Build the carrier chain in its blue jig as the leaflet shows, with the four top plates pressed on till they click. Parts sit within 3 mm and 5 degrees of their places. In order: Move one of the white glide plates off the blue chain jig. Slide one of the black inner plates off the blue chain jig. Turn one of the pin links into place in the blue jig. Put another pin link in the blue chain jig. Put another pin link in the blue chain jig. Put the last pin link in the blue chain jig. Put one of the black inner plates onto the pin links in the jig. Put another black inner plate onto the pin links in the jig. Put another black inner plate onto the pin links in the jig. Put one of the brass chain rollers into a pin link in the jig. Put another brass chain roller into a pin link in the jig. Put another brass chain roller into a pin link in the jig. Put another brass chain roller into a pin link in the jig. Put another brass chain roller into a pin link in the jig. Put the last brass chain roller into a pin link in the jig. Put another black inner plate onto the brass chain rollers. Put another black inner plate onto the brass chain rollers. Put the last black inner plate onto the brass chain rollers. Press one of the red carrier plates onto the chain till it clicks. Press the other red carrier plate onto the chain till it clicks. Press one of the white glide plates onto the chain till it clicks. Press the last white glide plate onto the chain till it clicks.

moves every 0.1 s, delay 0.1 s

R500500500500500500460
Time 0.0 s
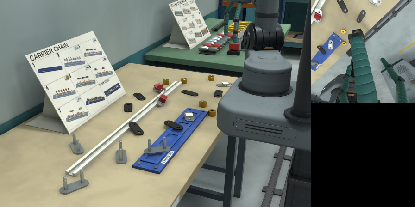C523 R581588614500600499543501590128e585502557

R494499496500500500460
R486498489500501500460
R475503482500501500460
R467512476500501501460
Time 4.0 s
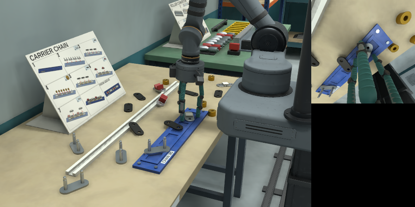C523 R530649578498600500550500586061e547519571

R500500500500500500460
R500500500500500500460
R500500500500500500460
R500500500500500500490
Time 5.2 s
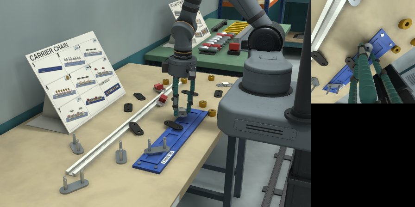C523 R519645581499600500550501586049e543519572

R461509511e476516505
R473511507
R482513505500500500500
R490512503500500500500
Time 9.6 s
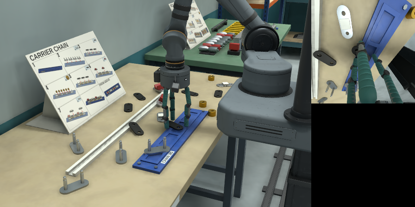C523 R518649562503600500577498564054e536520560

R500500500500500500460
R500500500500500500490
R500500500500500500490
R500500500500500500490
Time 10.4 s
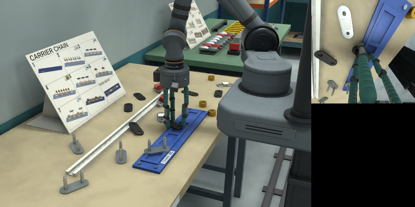C523 R515646563502600499580499560049e536519560

R459504505501515501500
R463511504501513501500
R475513503501510502500
R489512502500506502500
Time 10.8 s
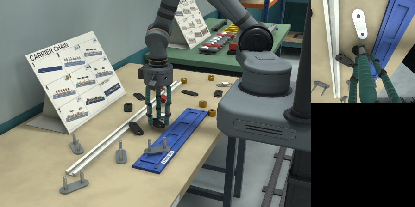C523 R501649564502600500589498545049e526524561

R497510501e497510502
R499506500
R501502499
hold
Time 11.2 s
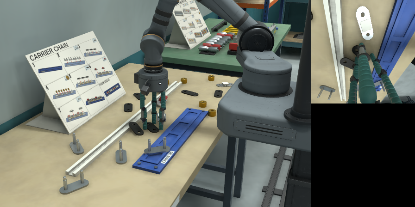C523 R499652565500600499591500542049e525527561

hold
R500500500
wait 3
R500500500500500500510
R500500500500500500509
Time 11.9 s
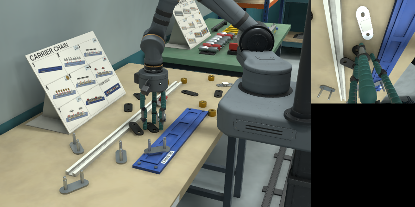C523 R499652565500600499591500542049e525527561

hold
hold
R500496499
R501486496
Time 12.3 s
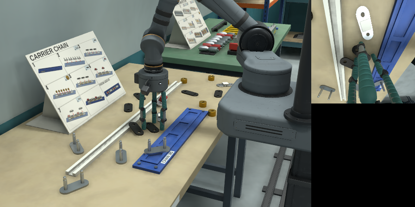C523 R499651564500600499591500542058e526526561

R503477489
R506473475500499500500
R507474463
R508478456500498500500
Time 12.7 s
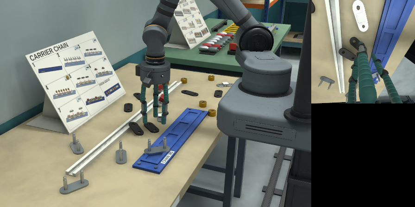C523 R501640553499600500590501543058e532518555

R509483453
R510487452
R510490452499499499500
R510494455499498499500
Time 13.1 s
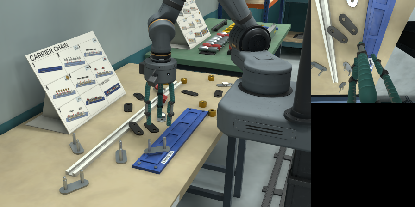C523 R505635535499600500590501545058e537513544

R508497459
R507500466499499499500
R505503474
R503506484499499500500
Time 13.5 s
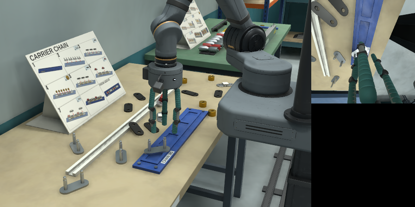C523 R507634520500600500589500546058e537513536

R502506492
hold
R500501500
hold
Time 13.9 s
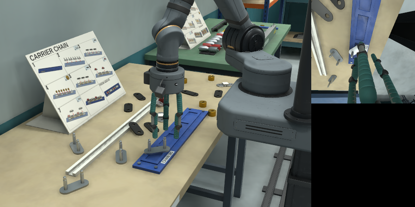C523 R508636518499600500588501547058e536513534

hold
R499510502501500499468
R498519503501500498500
R498522502
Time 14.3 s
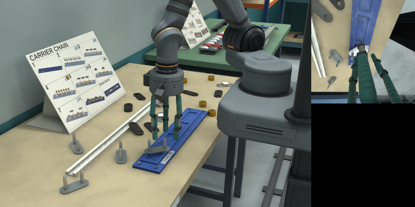C523 R507641519502600501588498547047e533516533

R499519501
R501516501
R501512500
R500507500
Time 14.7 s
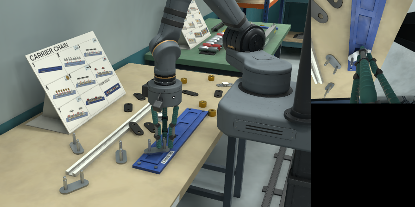C523 R507647519502600501588498547026e528521530

hold
hold
hold
R500500500501500500474
hold
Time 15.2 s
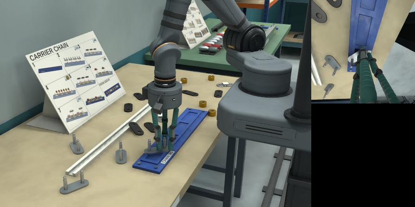C523 R507648519501600501588498547025e528521530

R500500500500500500500
hold
hold
hold
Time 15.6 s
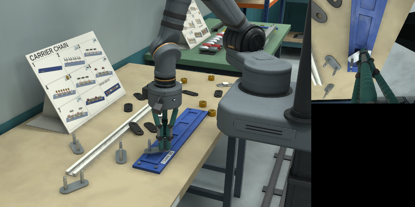C523 R507648519501600501588499547010e528521530

hold
hold
hold
hold
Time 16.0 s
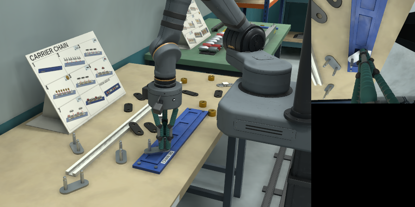C523 R507648519501600501588499547009e528521530

R500497500500499500500
R500493500500496500500
R499492500500491500500
R498495500500486500500e505498503
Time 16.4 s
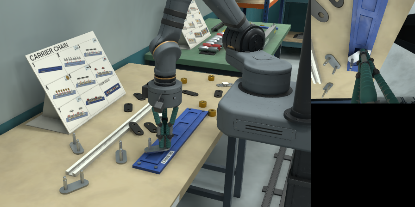C523 R507646519501600501584498555009e529519531

R497498500500483500500e503501502
R497499500499482501500
R496499500499482501500
R496499500500482500500
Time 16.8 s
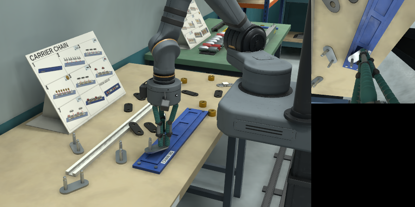C523 R506645519501600500566499575009e529519531

R497500500500482500500
R497500500500483501500
R497500500500483501500
R497500500500483500500
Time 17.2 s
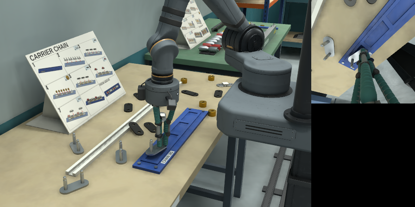C523 R504645519500600500544500590009e528519531

R498501500500485500500
R498501500500488500500
R499500500500491500500
R500499500500494500500
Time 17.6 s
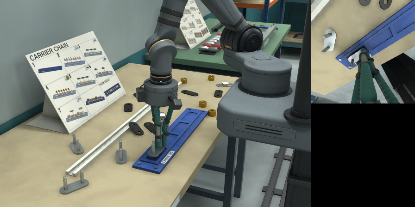C523 R504646519500600500529500596009e526520531

R500500500
R500500500
hold
hold
R500500500
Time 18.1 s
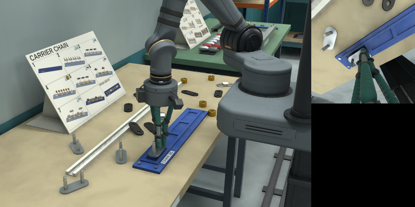C523 R504646519500600500527499596009e526520531

R499501499499503500500
R499503499499504501500
R500504500
R501505500500500500500
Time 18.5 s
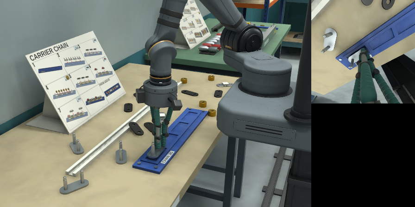C523 R503647519499600500530500595009e526520531

R500505500
R499505500
R500505500
R500504500
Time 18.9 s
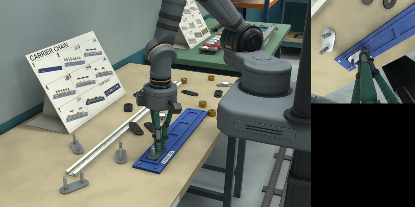C523 R503649519500600500530500595009e524522530

R500499500
hold
R500500500
hold
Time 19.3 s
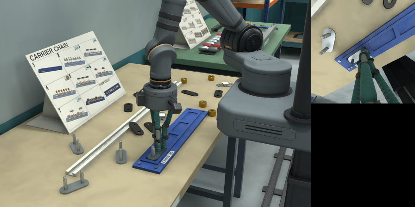C523 R503649519500600500530500595009e525522530

hold
hold
R500500500500500500517
hold
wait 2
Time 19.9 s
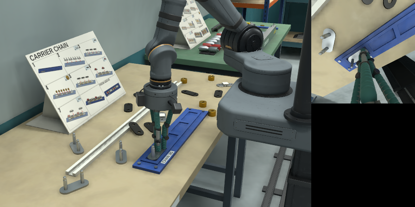C523 R503649519500600500530500595021e525522530

hold
hold
R500497500
R500487500
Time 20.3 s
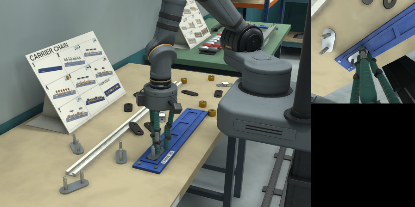C523 R503649519500600500530500595026e525521530

R497477500
R489472500
R477474499500499500500
R464485499
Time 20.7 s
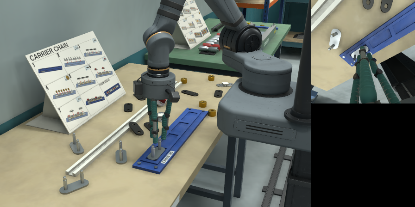C523 R497637519499600499529501596026e528516534

R456495499501498499500
R456501499
R461503499500499500500
R469505500500499501500
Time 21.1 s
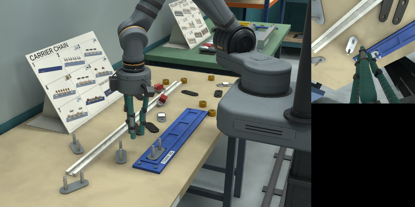C523 R481637519501600500528500596026e517520533

R477506500
R486507500500499501500
R492506500500499501500
hold
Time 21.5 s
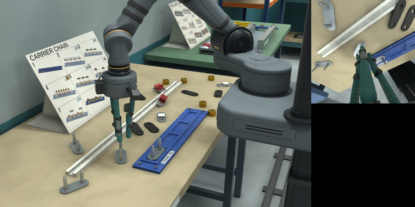C523 R473640519501600500526500597026e511524532

hold
hold
R500510502500500501500
R499519504
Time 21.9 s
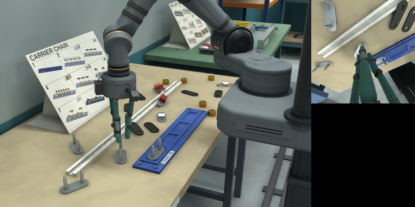C523 R473641519500600500526500597026e511524532

R499521503501500501500
R499519501
R500516500
R500512500
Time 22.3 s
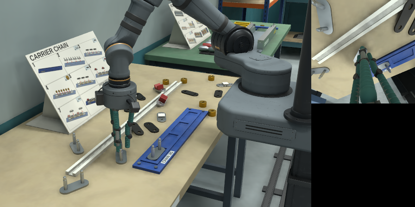C523 R473650520499600501526499597026e507529531

R500507500
hold
hold
R500500500500500500474
hold
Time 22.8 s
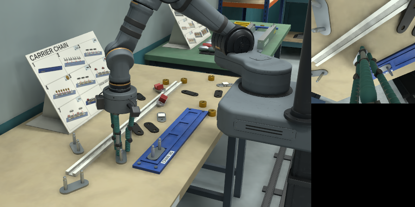C523 R473652520499600501526500597025e506530531

hold
hold
hold
hold
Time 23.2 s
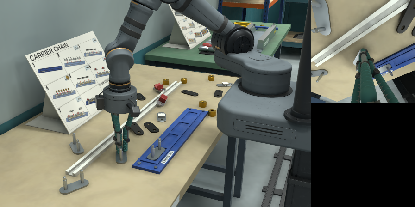C523 R473652520499600501526500597010e506530531

hold
hold
hold
hold
